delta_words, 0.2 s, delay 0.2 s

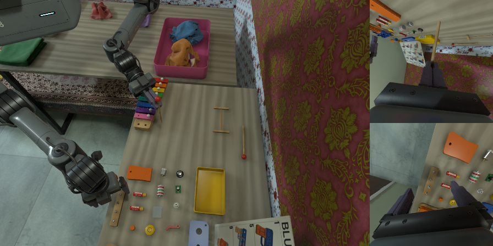R -246 713 181, 0 100 0, 91 0 41, 94. L -108 640 504, 60 40 -69, 75 0 66, 6. Base. Camera 1618, 0 84 55, 100 0 0

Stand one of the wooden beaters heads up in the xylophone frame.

R right 0 L left 64 down 10 away 9 tipnear 1 cw 14 tipright 1 close 6 B500500500
